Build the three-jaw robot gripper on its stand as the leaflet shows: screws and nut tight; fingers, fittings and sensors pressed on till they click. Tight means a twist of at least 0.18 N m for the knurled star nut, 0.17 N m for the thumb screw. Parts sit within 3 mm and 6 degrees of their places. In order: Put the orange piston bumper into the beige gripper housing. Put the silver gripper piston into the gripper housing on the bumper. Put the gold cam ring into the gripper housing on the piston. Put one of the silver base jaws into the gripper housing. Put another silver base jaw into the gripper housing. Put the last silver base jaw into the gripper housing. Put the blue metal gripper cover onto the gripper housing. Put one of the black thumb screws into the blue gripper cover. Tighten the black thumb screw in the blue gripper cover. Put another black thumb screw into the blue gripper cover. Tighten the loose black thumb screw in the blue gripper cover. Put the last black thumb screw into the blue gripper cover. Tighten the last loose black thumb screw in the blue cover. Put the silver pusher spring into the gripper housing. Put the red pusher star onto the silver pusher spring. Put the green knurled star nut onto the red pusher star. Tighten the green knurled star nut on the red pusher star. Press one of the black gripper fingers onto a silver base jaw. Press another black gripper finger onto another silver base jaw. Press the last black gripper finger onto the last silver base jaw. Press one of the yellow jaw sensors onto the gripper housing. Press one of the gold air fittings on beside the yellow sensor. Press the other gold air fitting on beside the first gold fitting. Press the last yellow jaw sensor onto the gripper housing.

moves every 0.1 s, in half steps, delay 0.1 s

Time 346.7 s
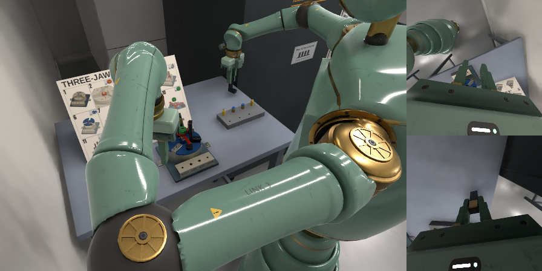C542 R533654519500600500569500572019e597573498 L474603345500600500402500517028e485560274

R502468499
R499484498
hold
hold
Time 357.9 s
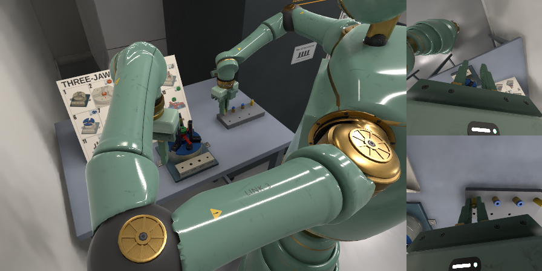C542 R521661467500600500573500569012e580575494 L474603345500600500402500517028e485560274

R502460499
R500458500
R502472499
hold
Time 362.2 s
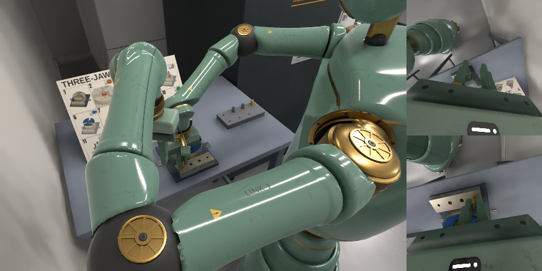C542 R482657388500600500413500452012e530572435 L474603345500600500402500517028e485560274

R501514502
R501516502
R501512502
R501508502
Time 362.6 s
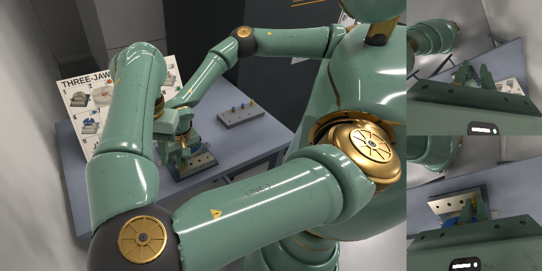C542 R482659388500600500412500452012e530574435 L474603345500600500402500517028e485560274

hold
hold
R499504503
R499502503
R499500503
R499498503
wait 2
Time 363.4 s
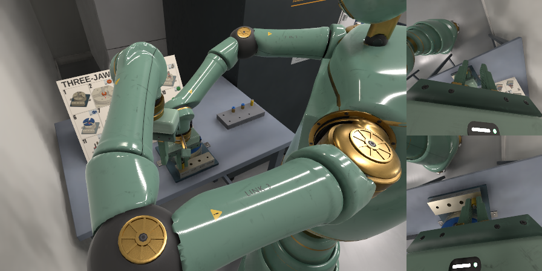C542 R482659388500600500412500452012e530574434 L474603345500600500402500517028e485560274

R499498503500500500515
R499498503500500500511
hold
R502498499
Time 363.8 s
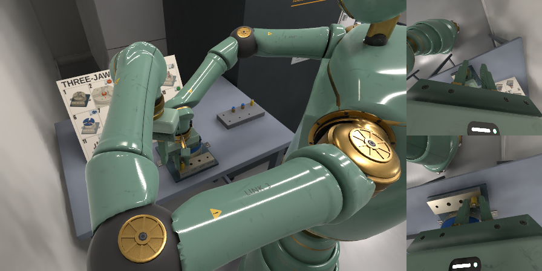C542 R482659389500600500412500452023e530574435 L474603346500600500402500518028e485560274

hold
hold
hold
R502470499
R504440501
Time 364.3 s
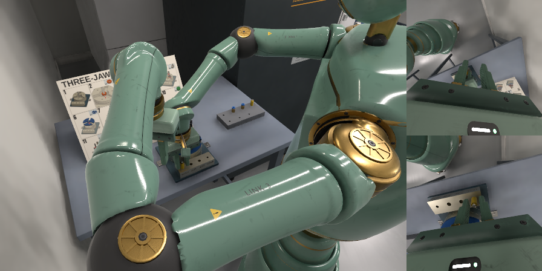C542 R482659389500600500412500452023e530574435 L474603345500600500402500517028e485560274

R520424510
R539428520
R560448538
R577470556
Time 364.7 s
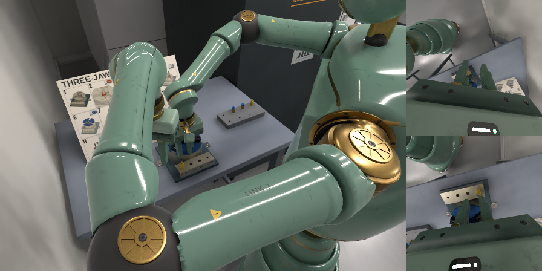C542 R486645390499600500412499452023e531563441 L474603345500600500402500517028e485560274

R583484566
R580490571
R576494577
R571496581
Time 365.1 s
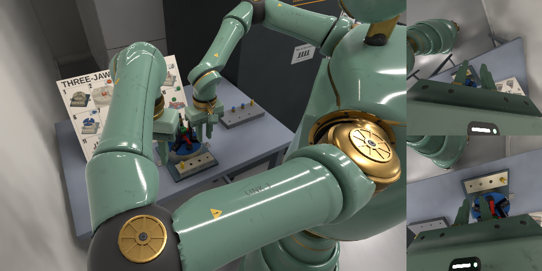C542 R502640404499600500412499452023e540555458 L474603345500600500402500517028e485560274

R566498585
R561498589
R557500590
R553502592
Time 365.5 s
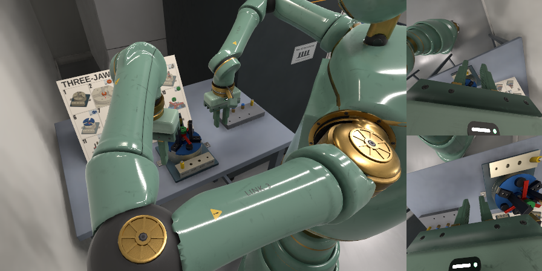C542 R515639421499600500413499452023e554552475 L474603345500600500402500517028e485560274

R550504595
R545504597
R538506597e587512548
R533510599e591536549
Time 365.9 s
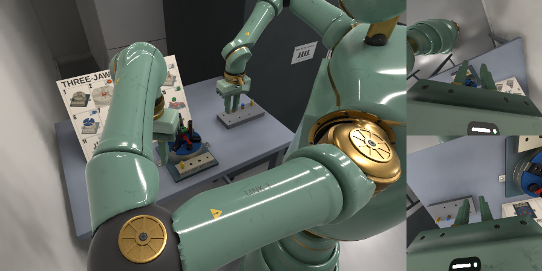C542 R526640441499600500413499451023e571551487 L474603345500600500402500517028e485560274

R525518601e584546540
R519526602e576544529
R512538589e551540518
R504548573
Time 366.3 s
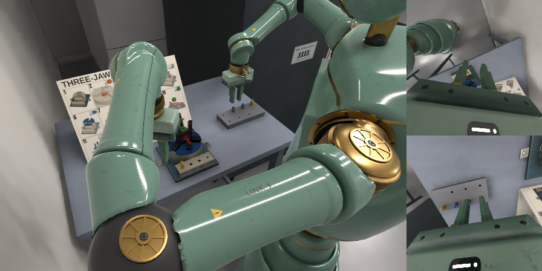C542 R531643462500600500413500452023e589560496 L474603345500600500402500517028e485560274

R501550544
R500542519500500500500
R499524504
R500508500
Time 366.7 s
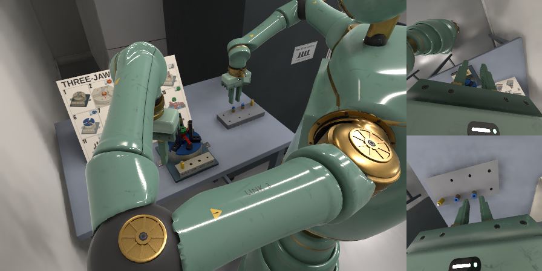C542 R532653473500600500412500452023e592565497 L474603345500600500402500517028e485560274

hold
hold
R503510501
R503520501
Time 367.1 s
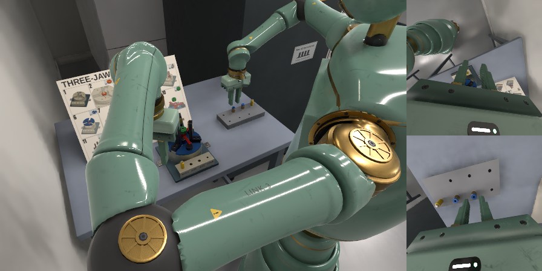C542 R532654473500600500412500452023e592566497 L474603345500600500402500517028e485560274

R502526499
R502524499
R502522499
R500522500
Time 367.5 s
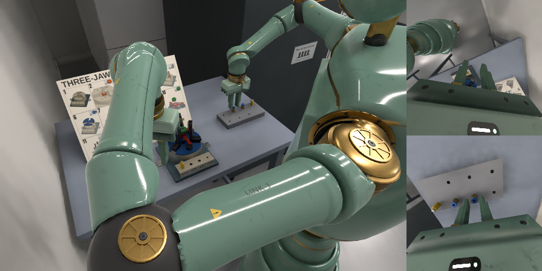C542 R532660473500600500413500452023e590568497 L474603345500600500402500517028e485560274

R500518500
R500512500
hold
R502502499
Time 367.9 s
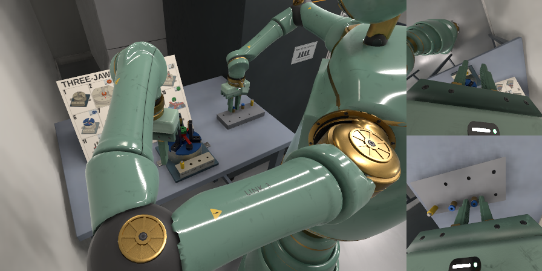C542 R532663473500600500412500452023e589570497 L474603345500600500402500517028e485560274

R502500499
hold
R500498500500500500477
hold
hold
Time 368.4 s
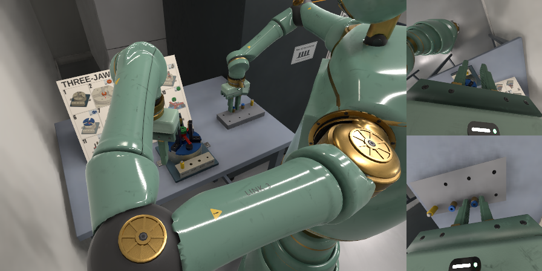C542 R532663473500600500412500452021e589570497 L474603345500600500402500517028e485560274

hold
hold
R502492499
R502484499
R500476500
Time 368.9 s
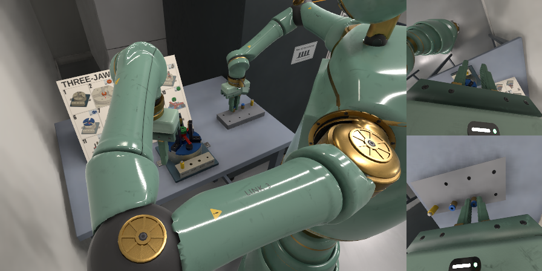C542 R532662473500600500412500452014e589570497 L474603345500600500402500517028e485560274

R500468500
R502460499
R502458499
R501472497
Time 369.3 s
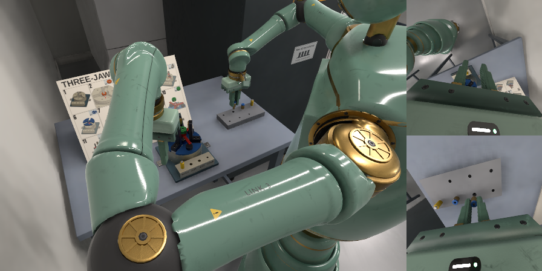C542 R532655473500600500412500452014e592567497 L474603345500600500402500517028e485560274

R499488498
hold
hold
R505488471
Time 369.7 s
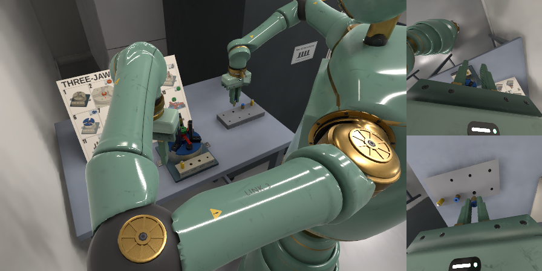C542 R532653473500600500412500452014e592566497 L474603345500600500402500517028e485560274

R507478440
R501472417
R493472403
R483472398e428482476
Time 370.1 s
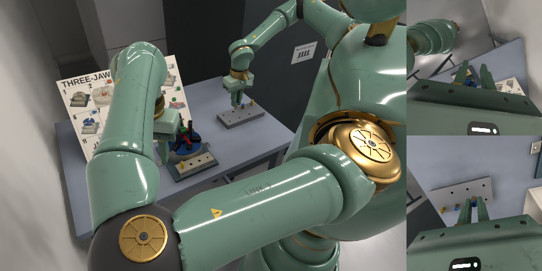C542 R532648459500600500412500452014e589564496 L474603345500600500402500517028e485560274

R477476398500500500500
R471480398
R465482400
R457486403
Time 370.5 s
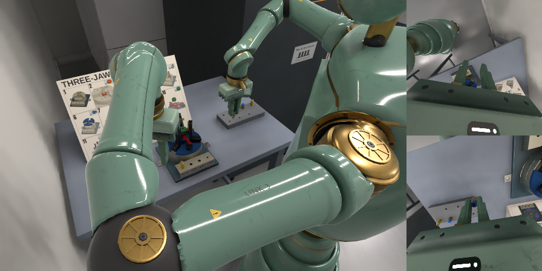C542 R526643438500600501412500452014e572561490 L474603345500600500402500517028e485560275

R452490405
R446492407
R440496409
R433500413
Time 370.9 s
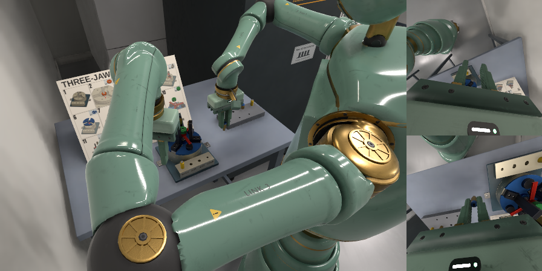C542 R515641417500600500412500452014e553561477 L474603345500600500402500517028e485560275

R428504417
R424510423
R420520430
R426534446
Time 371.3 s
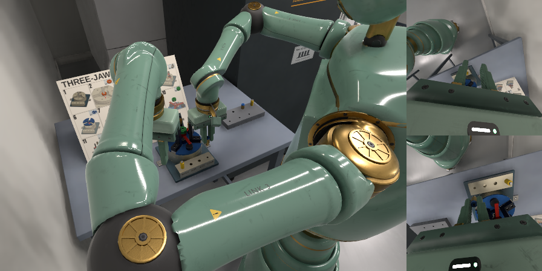C542 R500643400501600500412501452014e539564460 L474603345500600500402500517028e485560275

R436546461
R459550480
R481544494
R494526502
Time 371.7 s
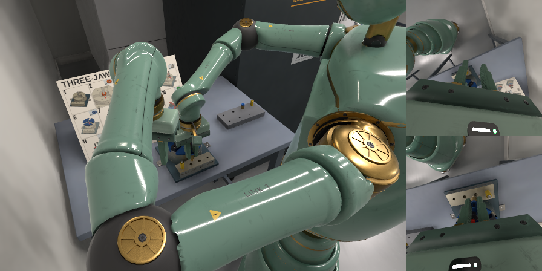C542 R489652392501600500412501452014e532572446 L474603345500600500402500517028e485560274

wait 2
R500500500
hold
R500502500
R499504503
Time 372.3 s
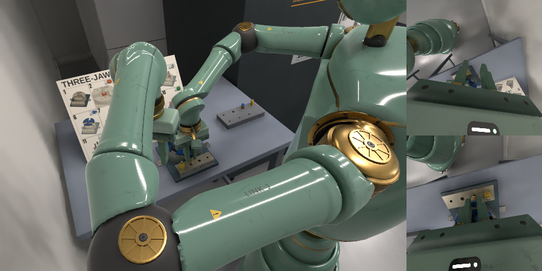C542 R489655392500600500412500452014e532574445 L474603345500600500402500517028e485560274

R499508503
R500508500
R500508500
R500506500
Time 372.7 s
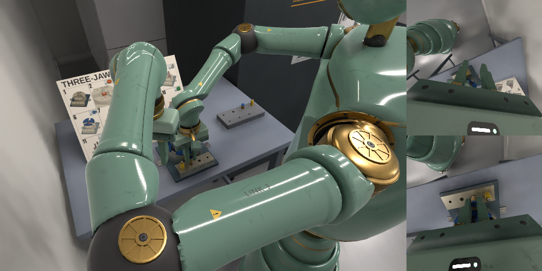C542 R489656393500600500412500452014e532575445 L474603345500600500402500517028e485560274

R500504500
hold
hold
hold
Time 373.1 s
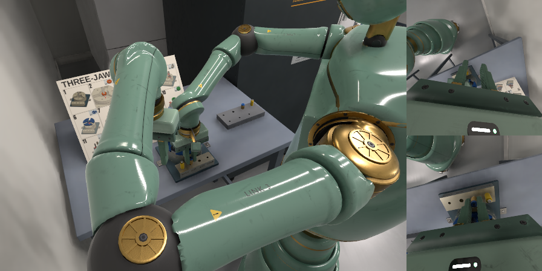C542 R489657393500600500412500452014e532576445 L474603345500600500402500517028e485560274

R501506502
R501512502
R500514500
R500512500
hold
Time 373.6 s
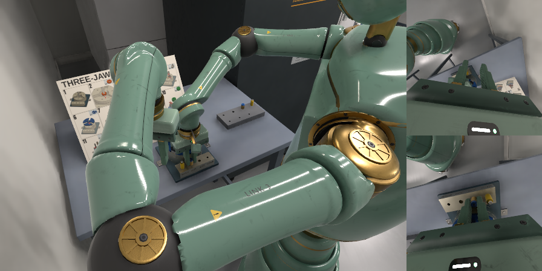C542 R489659393500600500412500452014e532577444 L474603345500600500402500517028e485560274

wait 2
R501506502
R501502502
R501500502
R501498502
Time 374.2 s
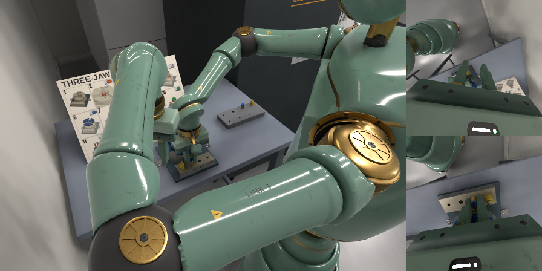C542 R489659393500600499412500452014e532577445 L474603345500600500402500517028e485560274

hold
hold
R501498502502500499514
R501498502502500499509
R500498500
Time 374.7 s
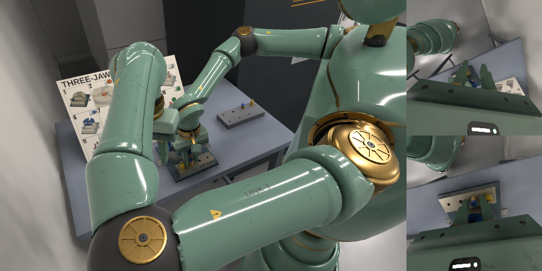C542 R489659393500600500412500452024e532577444 L474603345500600500402500517028e485560274

hold
hold
hold
R502470499
R503438501
